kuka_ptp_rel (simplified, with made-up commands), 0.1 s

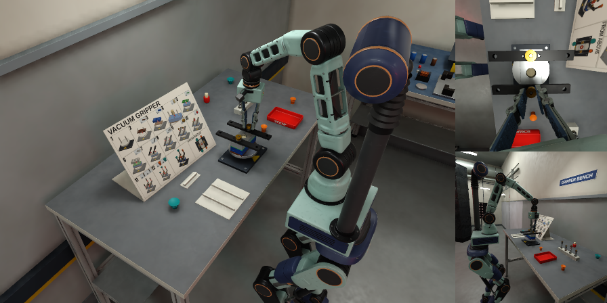R joints 5 13 -17 113 5 55 51, 422 -141 996, 0 0 -100, 97 26 0, 23. Torso joints 330. Base. Camera -143 887 1857, 41 -63 -65, -84 -55 0

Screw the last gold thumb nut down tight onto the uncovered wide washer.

PTP_REL {A1 -1.61, A2 0.15, A3 -1.78, A4 -0.02, A5 0.48, A6 0.03, A7 12.77}
GRIP(0.0)
